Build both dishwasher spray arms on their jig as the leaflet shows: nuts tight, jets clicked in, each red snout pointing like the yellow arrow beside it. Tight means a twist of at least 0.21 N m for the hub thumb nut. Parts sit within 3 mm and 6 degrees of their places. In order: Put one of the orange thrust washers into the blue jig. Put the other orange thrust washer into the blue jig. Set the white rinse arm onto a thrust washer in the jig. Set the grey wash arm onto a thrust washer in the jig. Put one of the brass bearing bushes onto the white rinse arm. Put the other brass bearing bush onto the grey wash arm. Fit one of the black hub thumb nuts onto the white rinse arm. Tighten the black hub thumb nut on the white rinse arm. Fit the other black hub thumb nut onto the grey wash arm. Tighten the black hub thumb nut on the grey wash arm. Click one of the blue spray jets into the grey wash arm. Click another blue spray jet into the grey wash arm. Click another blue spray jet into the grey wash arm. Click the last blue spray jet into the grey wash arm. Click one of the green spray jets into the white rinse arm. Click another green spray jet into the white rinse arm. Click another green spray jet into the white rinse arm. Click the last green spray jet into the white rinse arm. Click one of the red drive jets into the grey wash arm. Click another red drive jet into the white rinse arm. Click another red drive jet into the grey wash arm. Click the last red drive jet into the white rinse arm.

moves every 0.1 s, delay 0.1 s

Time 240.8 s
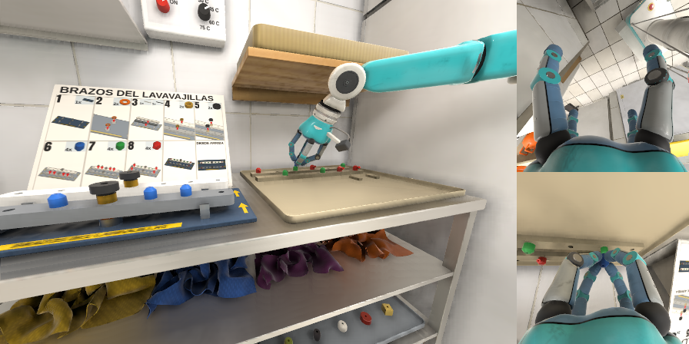C512 R531517371469586541411459519011t500489623i512500622m500514623r488500623e615469321 L403502225500600501583500556126t500573623i573500623m500427623r427500623e381454156 E466512

R457495467494504496500
R458494467493505496500
R457493468494505496500i488499494r515499492
R456492469494504497500
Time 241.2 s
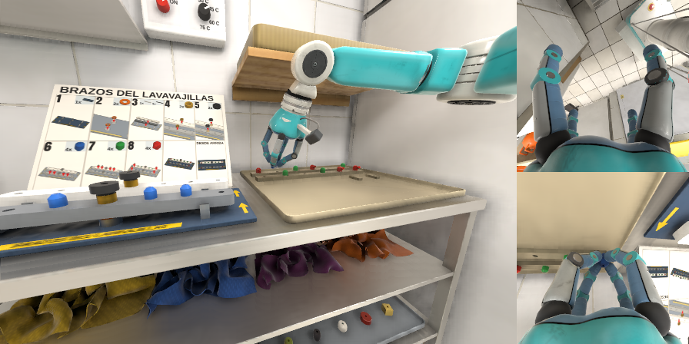C512 R511515355477592533410467530011t500489623i512500622m500514623r488500623e591475335 L403502225500600501583500557126t500573623i573500623m500427623r427500623e381454156 E466512

R457491469495504497500
R457490470495505497500
R455490470495505496500
R455491471494504496500
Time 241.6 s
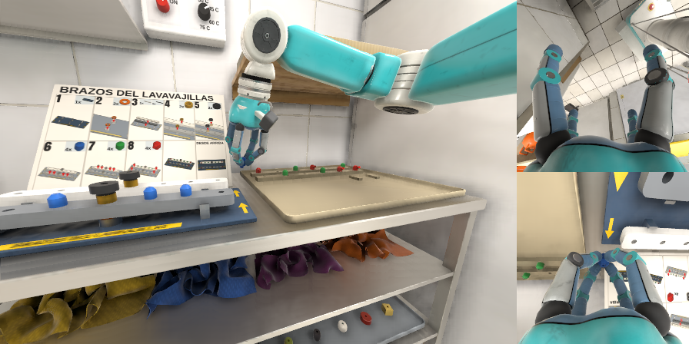C512 R494512343483595528411473537011t500489623i512500623m500514623r488500623e573476339 L403502225500600501582500557126t500573623i573500623m500427623r427500623e381454156 E466512

R456490471494504496500e444486495
R456490471494505496500e446478490
R455490471494505496500e447481486
R455492471494505496500e449482481
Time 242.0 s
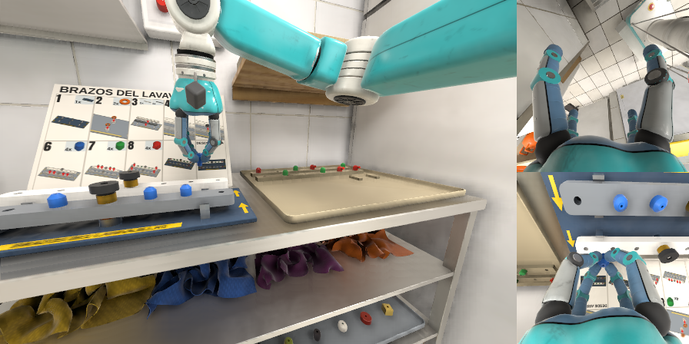C512 R472509329493598519413484547011t500489623i512500623m500514623r488500623e541469335 L403502225500600501582500557126t500573623i573500623m500427623r427500623e381455156 E466512

R456495471495505496500e450485477
R457496472496504497500
R462500473497503498500
R469501477498502499500
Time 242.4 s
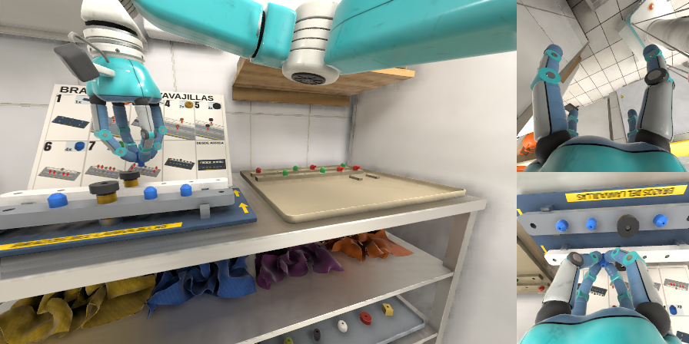C512 R453507317500599512416493553011t500489623i512500623m500514623r488500623e520465325 L403501225500600500583500556126t500573623i573500623m500427623r427500623e381454156 E466512

R479503483
R488501490
hold
hold
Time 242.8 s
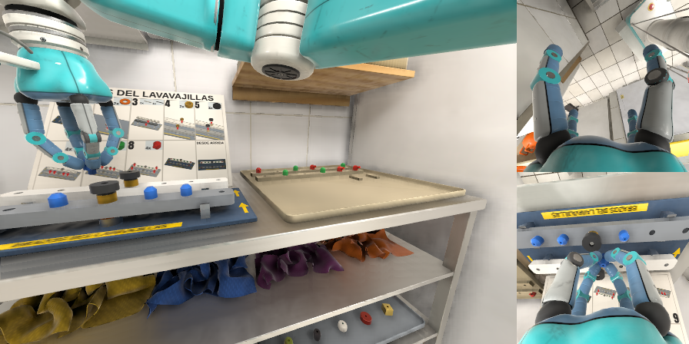C512 R445509311501599511416495555011t500489623i512500623m500514623r488500623e514465320 L403501225500600501583500556126t500573623i573500623m500427623r427500623e381454156 E466512

Rt500510494i488499493m499487493r515499491
Ri488499493m499487493r515499491
Ri488499494m499487494r515499492 B500500504
Ri488499493m499487493r515499492 B500500517
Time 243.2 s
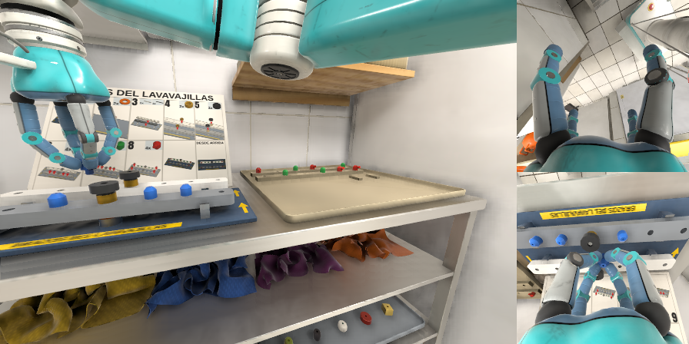C512 R444509310501599511416495554011t500489623i513500622m500514623r488500623e514465320 L403501225500600501583500557126t500573623i573500623m500427623r427500623e381454156 E466512

Ri488499493m499487493r515499492 B500500532
R500498497i488499494m499487493r515499492 B500501536
R499499498i488499494m499487494r515499492 B500502525
Ri488499494m499487494r515499492
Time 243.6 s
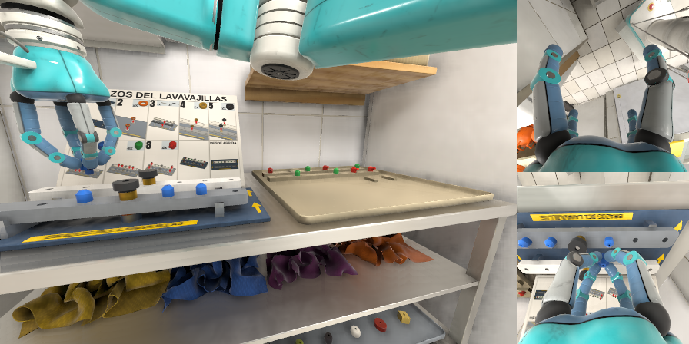C512 R444509310501599511416494554011t500489623i513500622m500514623r488500623e513465320 L403501225500600501582500557126t500573623i573500623m500427623r427500623e381454156 E466512

R501499501i488499494m499487493r515499492
Ri488499494m499487493r515499492
Ri488499494m499487493r515499492
Ri488499494m499487493r515499492
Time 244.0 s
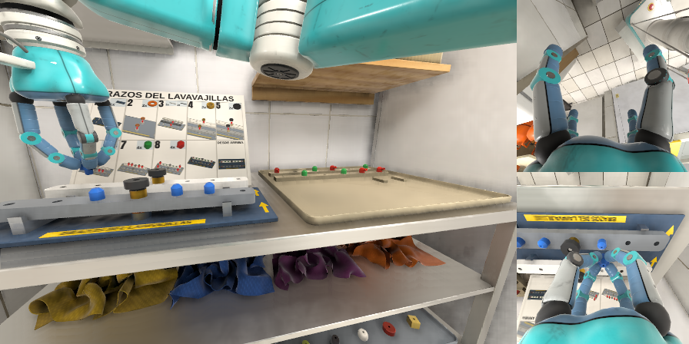C512 R444509310501599511416494554011t500489623i513500622m500514623r488500623e514465320 L403501225500600501583500557126t500573623i573500623m500427623r427500623e381454156 E466512

Ri488499494m499487493r515499492
Ri488499494m499487493r515499492
Ri488499494m499487493r515499492
Ri488499494m499487493r515499492
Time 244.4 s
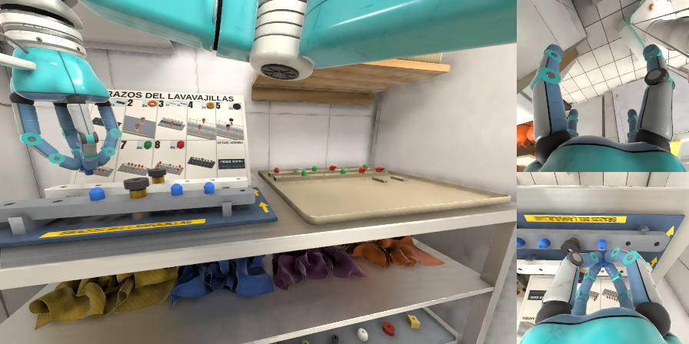C512 R444509310501599511416495554011t500489623i513500622m500514623r488500623e514465320 L403501225500600501583500557126t500573623i573500623m500427623r427500623e381454156 E466512

Ri488499494m499487493r515499492
R497499499i488499494m499487493r515499492 B500500500
R491500497i488499494m499487493r515499492
R483502496i488499494m499487493r515499492
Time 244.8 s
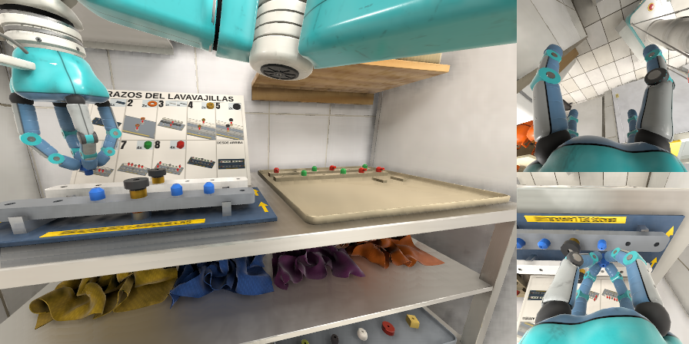C512 R443509310501599511416495554011t500489623i513500622m500514623r488500623e512466318 L403501225500600501583500556126t500573623i573500623m500427623r427500623e381454156 E466512

R475507496i488499494m499487493r515499492
R476510496i488499494m499487493r515499492 L500499500
R484511496500500500500i488499494m499487493r515499492
R493508498i488499494m499487493r515499492
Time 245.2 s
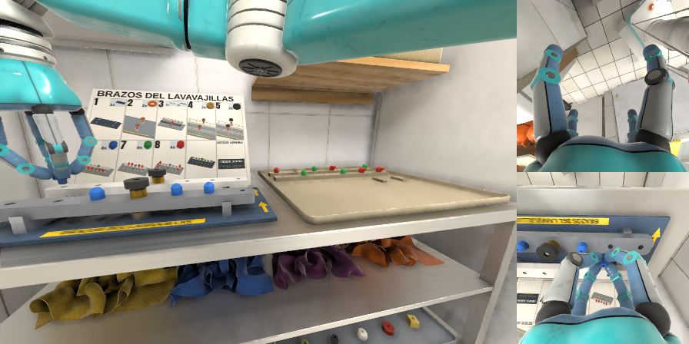C512 R434513309501599511416495555011t500489623i513500622m500514623r488500623e504468310 L403502225500600501583500557126t500573623i573500623m500427623r427500623e381454156 E466512

Ri488499494m499487493r515499492
Ri488499494m499487493r515499492
Ri488499494m499487493r515499492
Ri488498494m499487493r515498492
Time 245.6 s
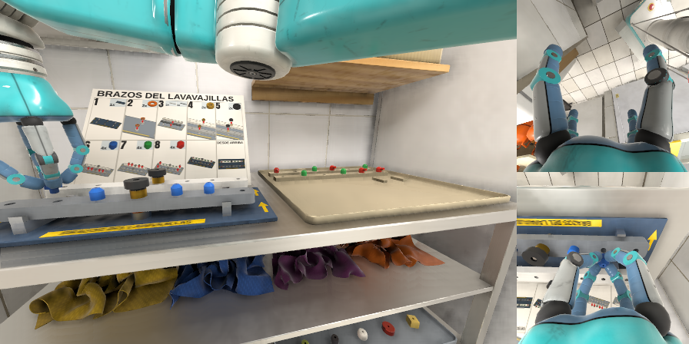C512 R433515308501599511416495555011t500489623i513500622m500514623r488500623e504468310 L403502225500600501583500556126t500573623i573500623m500427623r427500623e381454156 E466512

R500501500i488498494m499487493r515498492
R501505500499500500500i488498494m499487493r515498492
R501508500498500500500i488498494m499487493r515498492
R501508500i488498494m499487493r515498492
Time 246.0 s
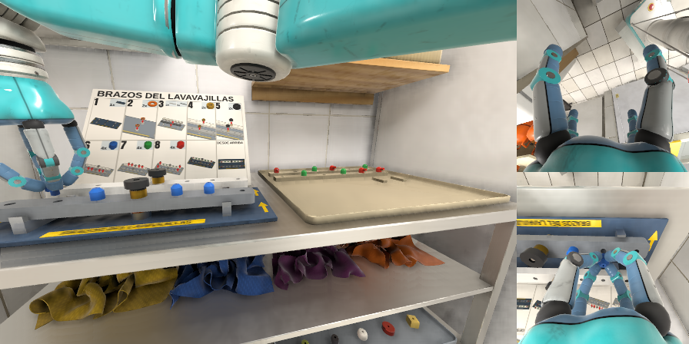C512 R433517309501599510416496555011t500489623i513500622m500514623r488500623e504470310 L403502225500600501583500557126t500573623i573500623m500427623r427500623e381454156 E466512

R501505499i488498494m499487493r515498492
R500501499i488498494m499487493r515498492
Ri488498494m499487493r515498492
Ri488498494m499487493r515498492
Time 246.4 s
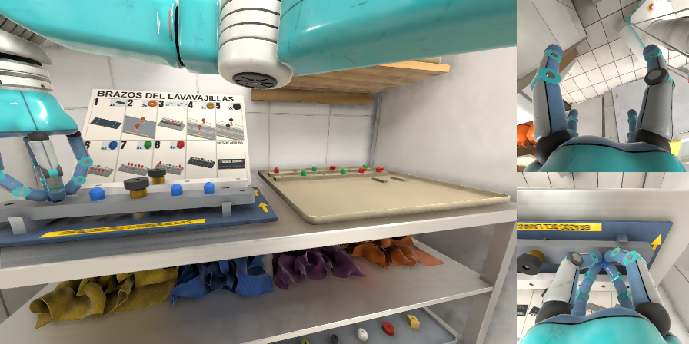C512 R433519309501600509416496555011t500489623i513500622m500514623r488500623e504471310 L403502225500600501583500557126t500573623i573500623m500427623r427500623e381454156 E466512

Ri488498494m499487493r515498492
R501500499i488498494m499487493r515498492
R501504499i488498494m499487493r515498492
R500505500i488498494m499487493r515498492
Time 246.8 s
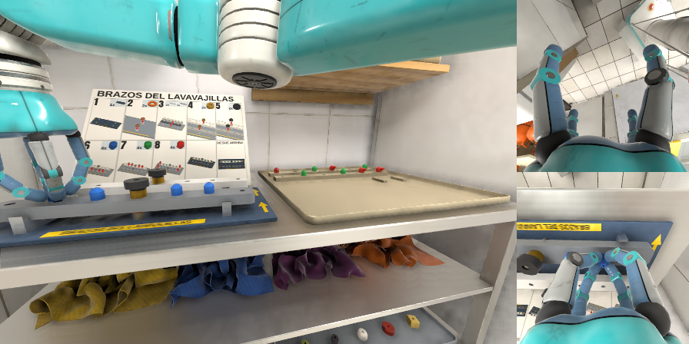C512 R433520309501600509416496555011t500489623i513500622m500514622r488500623e504472311 L403502225500600501582500557126t500573623i573500623m500427623r427500623e381454156 E466512

R500504500i487498493m499486492r516498491
R500502499t500505498i493499497m499493497r508499496
R500500499t500500501i500500501m500500501r500500501
R500498500t500498500i502500500m500501500r499500500
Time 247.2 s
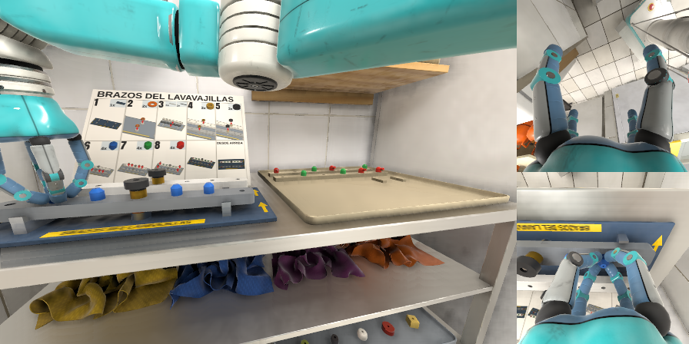C512 R433520309501600509416496555012t500489623i513500622m500514623r487500623e504472311 L403502225500600501582500557126t500573623i573500623m500427623r427500623e381455156 E466512

R500496500
R500496499t500500499r500500499
R501494499
R501494499
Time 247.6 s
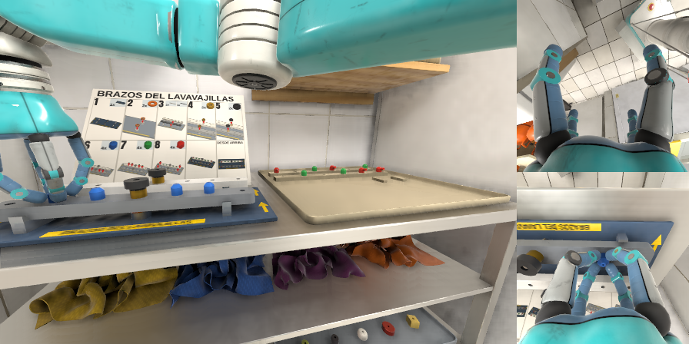C512 R433520309501600509416496555015t500487623i515500622m500515623r485500624e504471310 L403502225500600501583500557126t500573623i573500623m500427623r427500623e381454156 E466512

Ri499500500
Rt500499500m500499500
hold
Ri500500501
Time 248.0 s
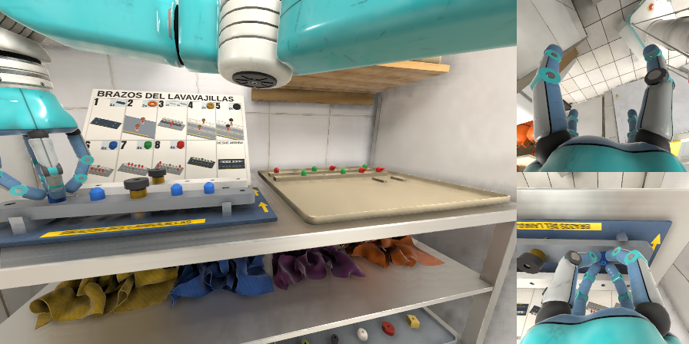C512 R433519309501600509416496555015t500487623i514500622m500515622r486500623e504471311 L403502225500600501583500557126t500573623i573500623m500427623r427500623e381454156 E466512

R501494499t500491500i509500501m500508501r491500500
R501487499t500490500i510500501m500510501r490500500
R505482502501500500500
R512480505502500500500t500496500i505500500
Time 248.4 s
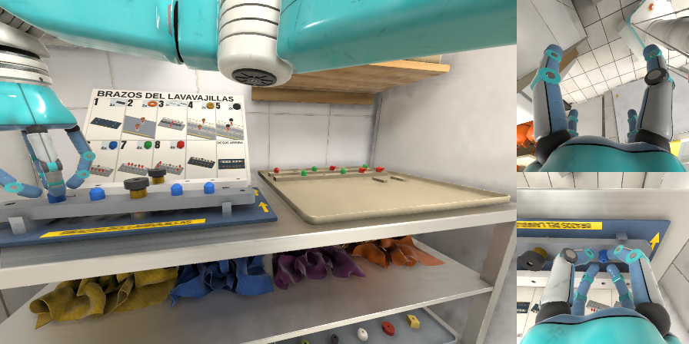C512 R433515309501600509416496555030t500478623i521500623m500521623r479500623e505469311 L403502225500600501583500557126t500573623i573500623m500427623r427500623e381454156 E466512

R523482510502500501500e521489521
R535487516503500501500
R543493521504500501500
R546497522504500501500
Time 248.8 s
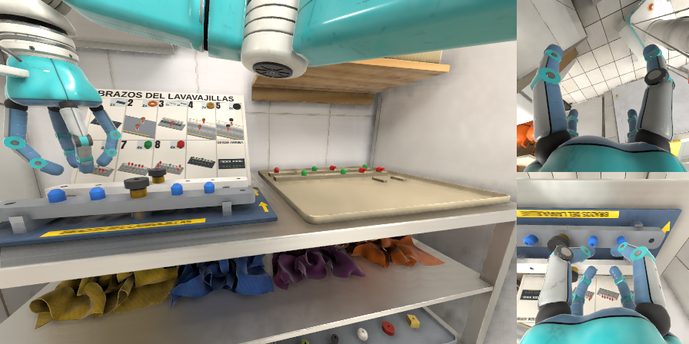C512 R445509315500599514416492554035t500476623i524500623m500524624r476500623e518466323 L403501225500600501583500556126t500573623i573500623m500427623r427500623e381454156 E466512

R546500522504500500500
R547501523504500500500
R548502524504500500500e548499521
R547503523505500501500
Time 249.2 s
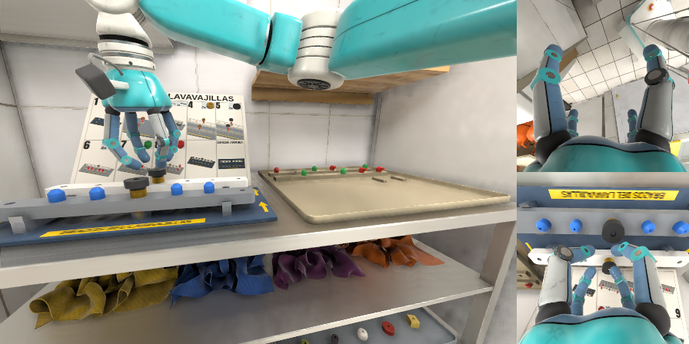C512 R462510324499598519416488554035t500476623i524500623m500524624r476500623e533467332 L403501225500600501583500557126t500573623i573500623m500427623r427500623e381454156 E466512

R546504523505500501500
R546505523505500501500
R547505523505500500500
R547506522505500500500
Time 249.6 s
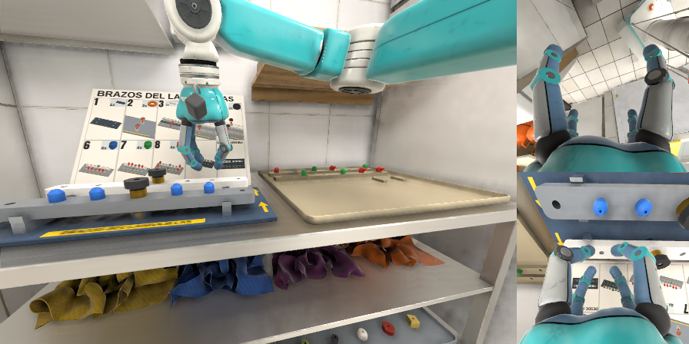C512 R485513336497596528417482552035t500476623i524500623m500524624r476500623e560467339 L403501225500600501582500557126t500573623i573500623m500427623r427500623e381454156 E466512

R546507522506501501500
R545507523507501501500
R544507526507500500500e548498492
R542507529507500499500e544495489
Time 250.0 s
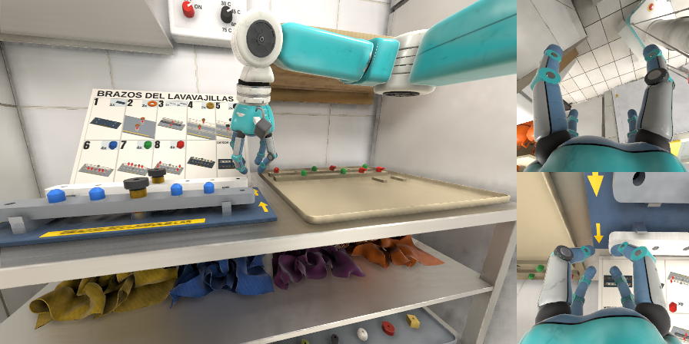C512 R505516346496593537417476551035t500476623i524500623m500524624r476500623e582468337 L403501225500600501582500557126t500573623i573500623m500427623r427500623e381454156 E466512

R539507533506501499500
R536506537506501499500
R534504539505501499500
R533504539
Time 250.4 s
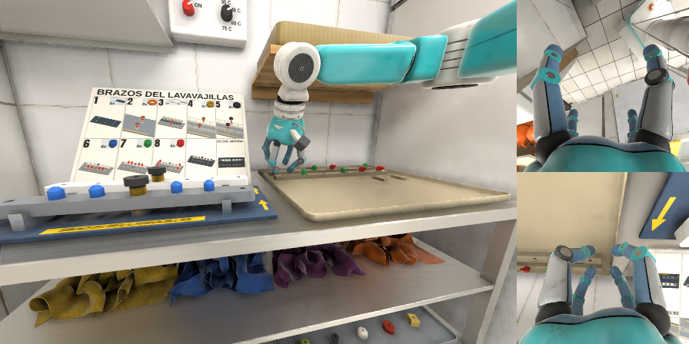C512 R520519360497590544417473549035t500476623i524500623m500524624r476500623e594466333 L403501225500600501583500557126t500573623i573500623m500427623r427500623e381454156 E466512

R531503537498500501500
R530501534494500502500
R526499527492499503500
R519498518492499503500
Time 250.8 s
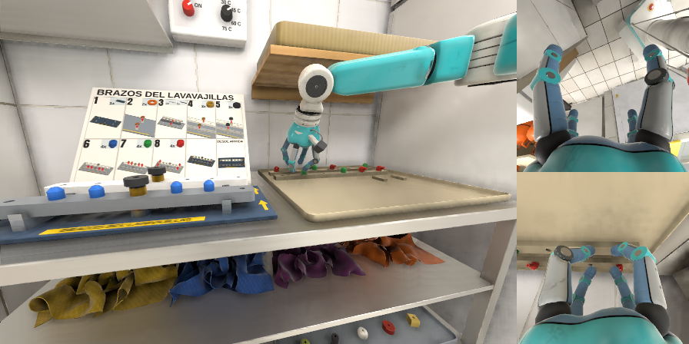C512 R535521377496591540418474551035t500476623i524500623m500524624r476500623e605466327 L403501225500600501582500557126t500573623i573500623m500427623r427500623e381454156 E466512

R511498510494500502500
R505498503
hold
hold
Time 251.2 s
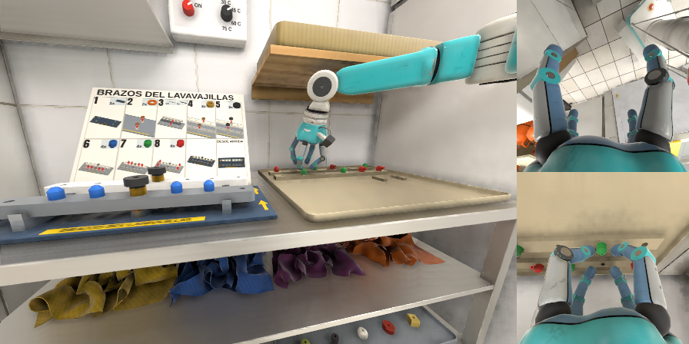C512 R540521381493594533418476552035t500476623i524500623m500524624r476500623e606466327 L403501225500600501582500557126t500573623i573500623m500427623r427500623e381454156 E466512

hold
R501501501494500498500
R501503502487500497500
R500504502483500497500e483502510
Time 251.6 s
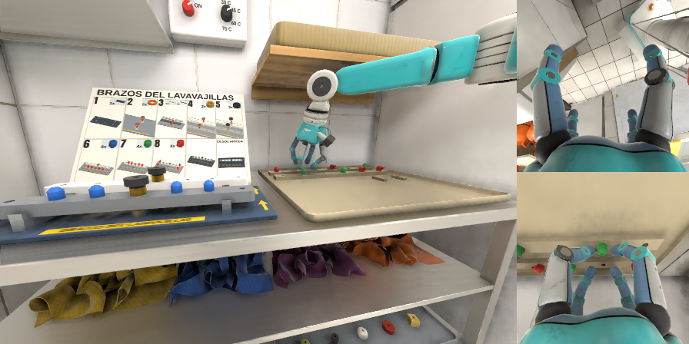C512 R540522381495596528418481553035t500476623i524500623m500524624r476500623e603467329 L403501225500600501583500556126t500573623i573500623m500427623r427500623e381454156 E466512

R500504501483499497500
R500506500485499497500
R500509500488500498500
R500505500493500499500
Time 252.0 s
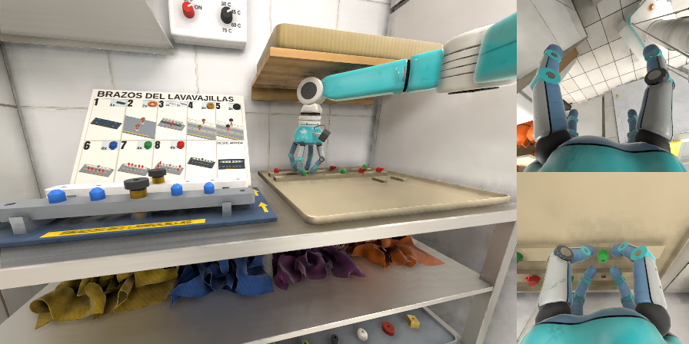C512 R540526381499600504417497555035t500476623i524500623m500524624r476500623e595470333 L403502225500600501583500556126t500573623i573500623m500427623r427500623e381454156 E466512

hold
hold
Rt500504500i496500500m500495500r504500500
R500498500t500505500i495500500m500494500r505500500
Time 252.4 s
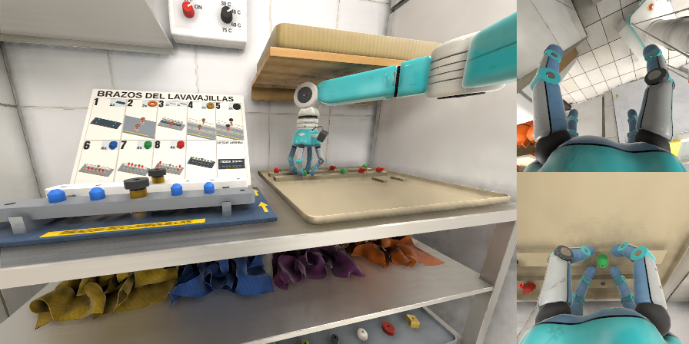C512 R540527381500600500417500555035t500476623i524500623m500524624r476500623e595470333 L403501225500600501583500556126t500573623i573500623m500427623r427500623e381454156 E466512

Rt500505500i495500500m500494500r505500500
Rt500505500i494500500m500494500r505500500
Rt500505500i495500500m500494500r505500500
Rt500505500i494500500m500494500r505500500
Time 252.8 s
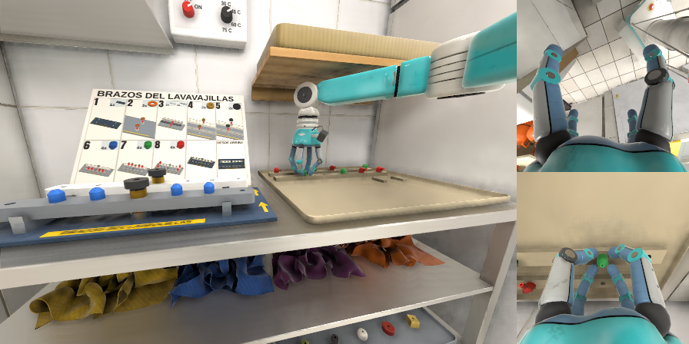C512 R540527381500600500417500555021t500483623i518500623m500517624r482500623e595470333 L403501225500600501582500557126t500573623i573500623m500427623r427500623e381454156 E466512

Rt500505500i494500500m500493499r506500500
Rt500505500i494500500m500493499r506500500
Rt500500499i494500500m500498499r502500500
Rt500504498i495500497m500494497r506500497
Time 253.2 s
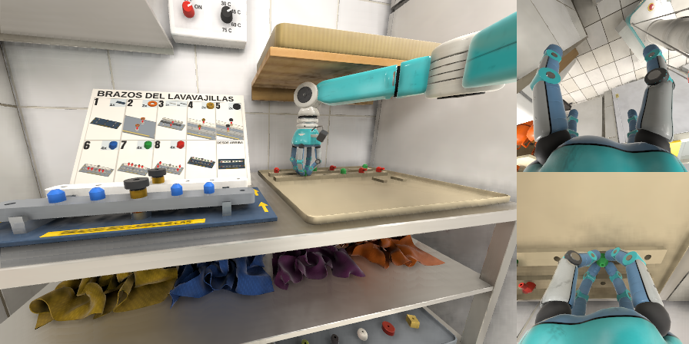C512 R540527381500600500417500555013t500486624i513500624m500513624r486500624e595470333 L403501225500600501582500557126t500573623i573500623m500427623r427500623e381454156 E466512

Rt500509495i488500492m500486492r513500492
Rt500513493i483500489m500481489r519500489
Rt500510495i486500492m500484491r515500492
R501497500m500485492
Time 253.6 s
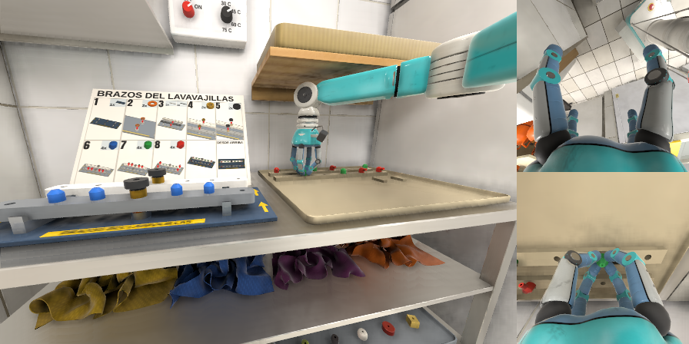C512 R540527381500600500417500555011t500487623i512500623m500512623r487500623e595470333 L403501225500600501583500557126t500573623i573500623m500427623r427500623e381454156 E466512

R501493500
R500488499501501501500
R500490499504501507500
R499494498507500513500
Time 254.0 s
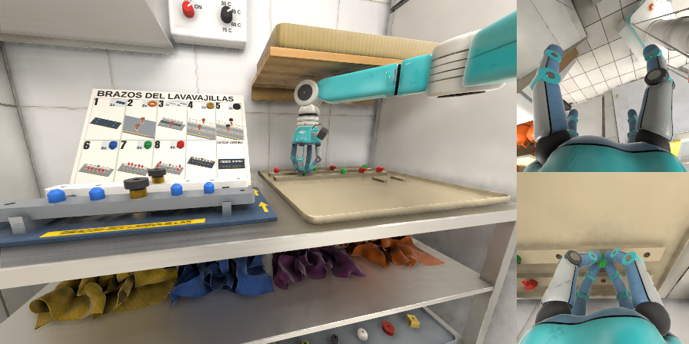C512 R540524381498600501417498556011t500487623i512500623m500512623r487500623e597469332 L403502225500600501582500557126t500573623i573500623m500427623r427500623e381454156 E466512

R497496497509499515500
R493496496512499515500
R487497494514500512500
R482496492516501509500
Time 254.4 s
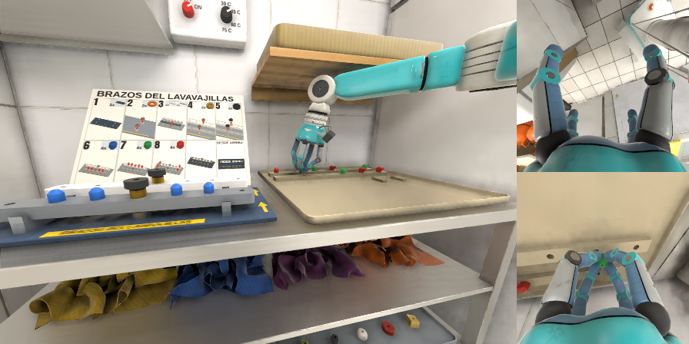C512 R537523380477596517420471553011t500487623i512500623m500512623r487500623e607468326 L403502225500600501583500557126t500573623i573500623m500427623r427500623e381454156 E466512

R475496488517501505500
R469495482517501501500
R464492472513502497500
R463489465508503494500
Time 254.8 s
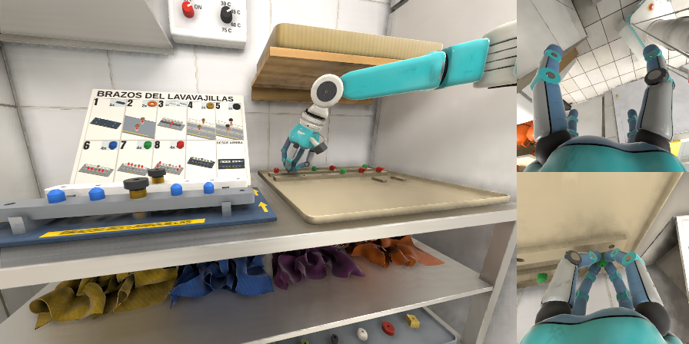C512 R525522374473588540422455545011t500487623i512500623m500512623r487500623e605468328 L403501225500600501582500557126t500573623i573500623m500427623r427500623e381454156 E466512

R464487462502503492500e463499519
R464486461496503491500
R461486463492502491500
R457488466489502492500
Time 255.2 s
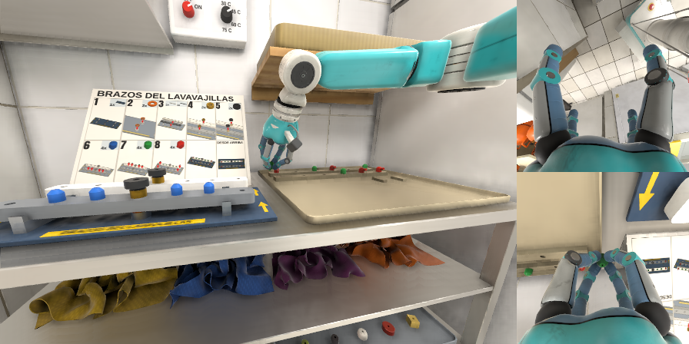C512 R509517358485590541420465548011t500487623i512500623m500512623r487500623e586468336 L403501225500600501583500557126t500573623i573500623m500427623r427500623e381454156 E466512

R456490471487501492500
R455492474485500493500
R459495479484499494500
R466498483483499496500
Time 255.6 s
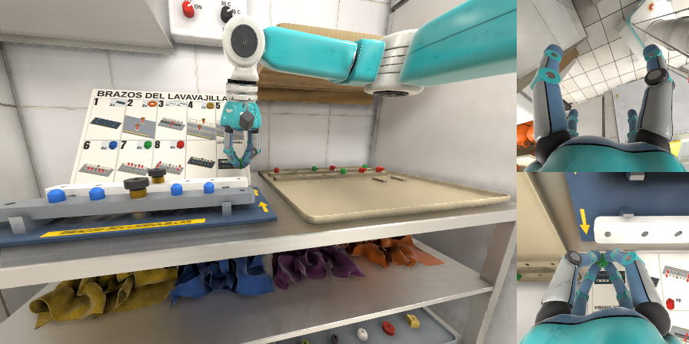C512 R489514345496598522417485554011t500487623i512500623m500512623r487500623e561469339 L403501225500600501583500557126t500573623i573500623m500427623r427500623e381454156 E466512

R476501487484500498500
R484502491487500499500
R492501495493500500500
hold
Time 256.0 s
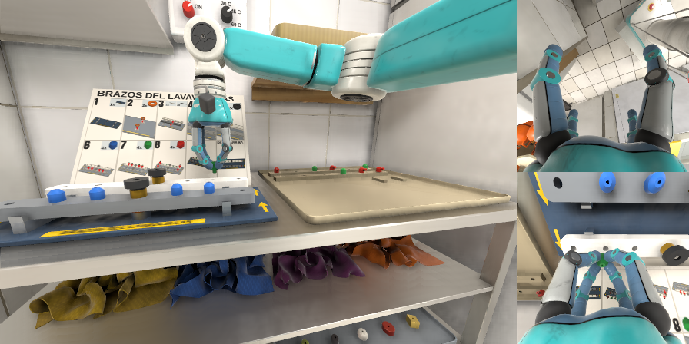C512 R480515340500600502417499555011t500487623i512500623m500512623r487500623e552471338 L403501225500600501583500556126t500573623i573500623m500427623r427500623e381454156 E466512

hold
hold
hold
hold
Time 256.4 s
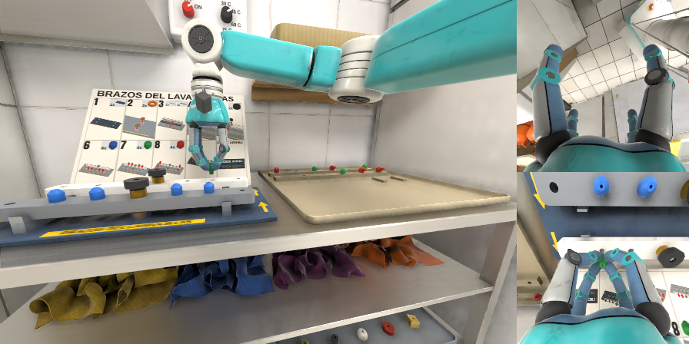C512 R479515340500600500417500555011t500487623i512500623m500512623r487500623e551471338 L403501225500600501583500557126t500573623i573500623m500427623r427500623e381454156 E466512

R501498500
hold
R500498500
hold
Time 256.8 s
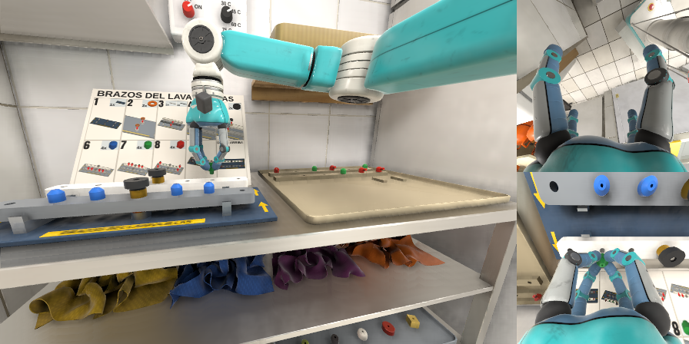C512 R480515340500600500417500555011t500487623i512500623m500512623r487500623e552471338 L403501225500600501582500557126t500573623i573500623m500427623r427500623e381454156 E466512

hold
R501503499
R501507498501500499500
R501509498
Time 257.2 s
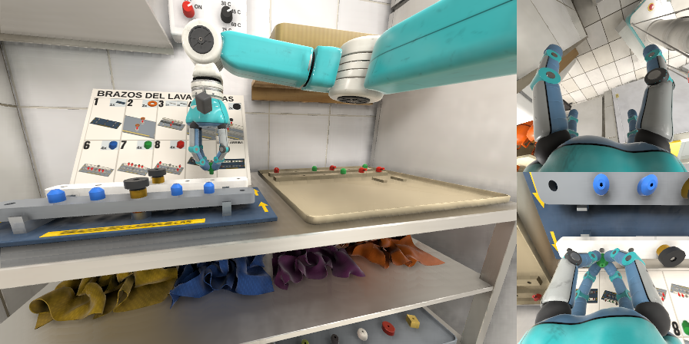C512 R480516340500600500417500555011t500487623i512500623m500512623r487500623e551472338 L403501225500600501583500557126t500573623i573500623m500427623r427500623e381454156 E466512

R501507498
R501504499
hold
hold
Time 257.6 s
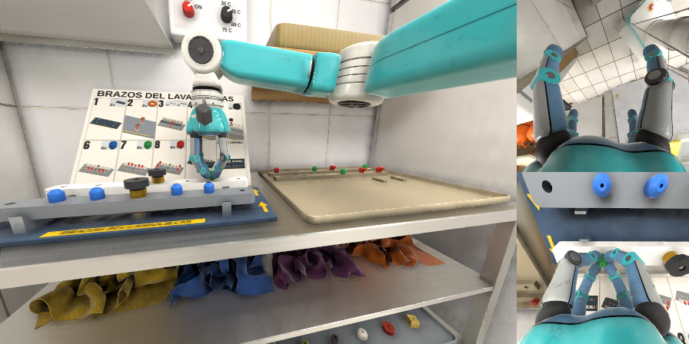C512 R480519340500600501417500555011t500487623i512500623m500512623r487500623e552473338 L403501225500600501583500557126t500573623i573500623m500427623r427500623e381454156 E466512

hold
R500502499e500498500
R500505499
R501504500t500510495m499484491r516500491
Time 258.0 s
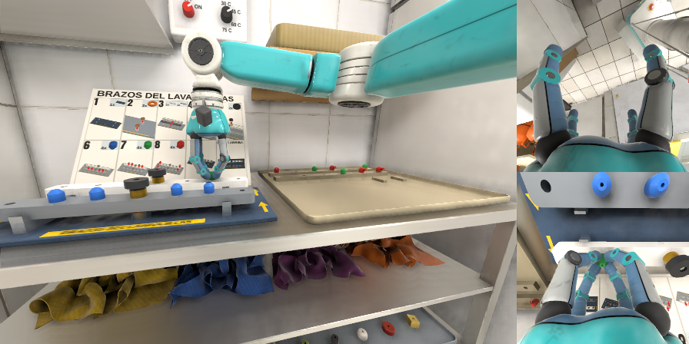C512 R480520340501600501417500555011t500487623i512500623m500512623r487500623e552473338 L403501225500600501583500556126t500573623i573500623m500427623r427500623e381454156 E466512

Rt500508496i489500494m499487493r513500493
R501501500t500503499i496500498m500495498r504500498
R501499500t500499500i501500500m500501500r499500500
R501497500t500499500m500501500r499500500
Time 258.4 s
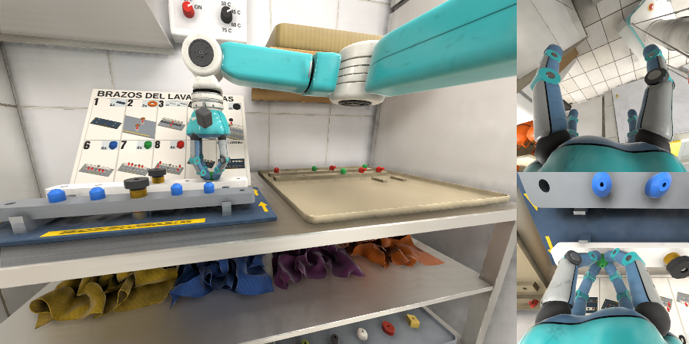C512 R480520340500600501417500555012t500487623i512500623m500512623r487500623e552473338 L403501225500600501583500557126t500573623i573500623m500427623r427500623e381454156 E466512

R501496500
R500495500
R500494499
hold
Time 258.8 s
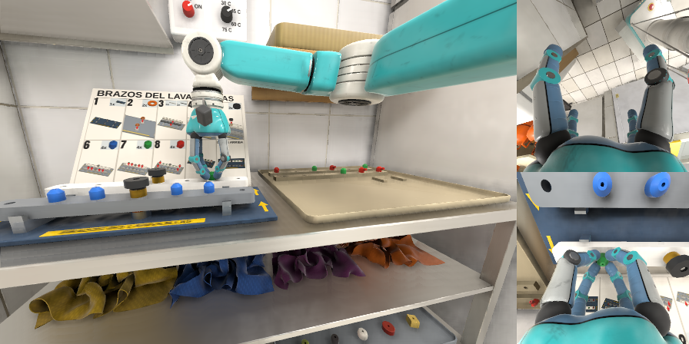C512 R480519340501600500417500555015t500485623i514500623m500514624r485500623e552472338 L403501225500600501583500557126t500573623i573500623m500427623r427500623e381454156 E466512

hold
hold
R501492500t500496500i503500500m500503500r496500500
R501487500501500500500t500490500i510500500m500511500r490500500
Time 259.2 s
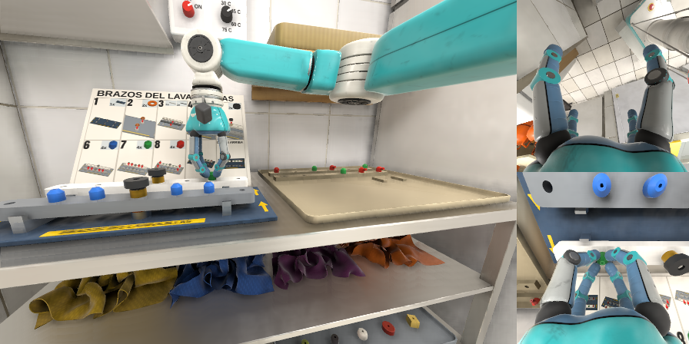C512 R480519340501600501417500555015t500486623i513500623m500514624r485500623e552472338 L403501225500600501583500557126t500573623i573500623m500427623r427500623e381454156 E466512

R504485500505499500500t500491500i510500500m500510500r491500500
R510485500509499501500i508500500
R521490503511498503500
R531496507511497505500
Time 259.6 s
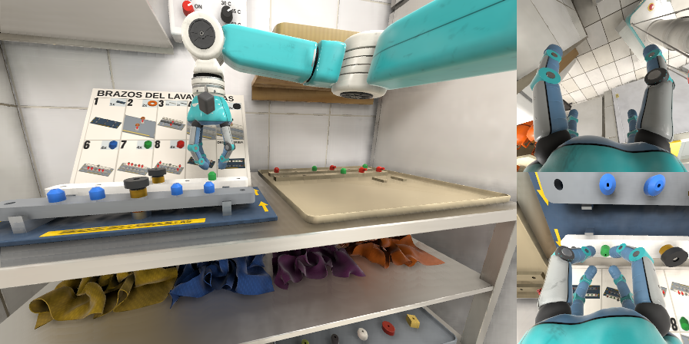C512 R483513340499600510416494554034t500476623i523500623m500523623r477500623e557468339 L403501225500600501582500557126t500573623i573500623m500427623r427500623e381454156 E466512

R541503512510497507500
R546508516510497508500
R546510521509498508500
R544510526509500508500e559499486
